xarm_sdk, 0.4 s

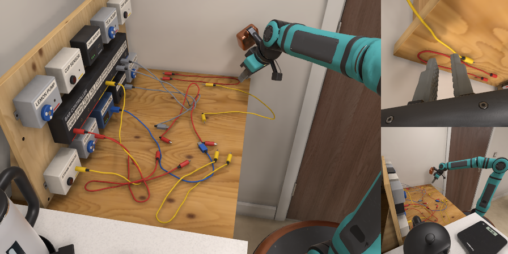R 190 -567 78, 28 -43 -85, 84 55 0, 18. Camera 555 428 738, -13 -75 -65, -98 18 -1
arm.set_servo_cartesian([189.7, -567.3, 78.3, -179.9, 31.3, 123.3])
arm.set_gripper_position(142)

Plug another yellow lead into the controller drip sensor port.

arm.set_servo_cartesian([214.0, -595.5, 76.7, -180.0, 40.7, 139.4])
